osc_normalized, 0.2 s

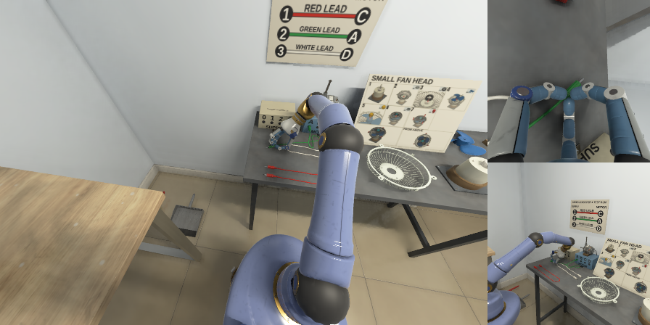R 595 116 808, -27 54 -80, 60 74 30, 7, tips 0 -12 133, 10 6 133, -9 6 134. Base. Camera 16 163 1351, 64 11 -76, 17 -99 0

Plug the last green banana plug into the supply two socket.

[0.018, -0.012, 0.098, 0.021, 0.017, -0.069, 1.00, 0.000, 0.015, -0.011, -0.019, -0.010, -0.014, 0.022, -0.013, -0.015, 0.000, 0.000, 0.000]
